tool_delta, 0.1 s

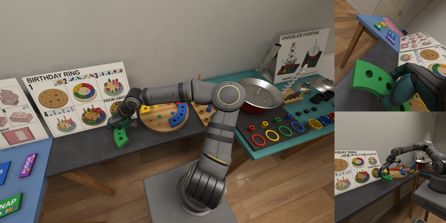R -224 545 337, 0 100 1, -100 0 -4, 44, tips 13 9 104, 18 65 105, 3 66 105. Base. Camera 617, 0 78 63, 100 0 0

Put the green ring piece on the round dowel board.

R490468501500500477485t501522496i500487497m500492498 B500500500
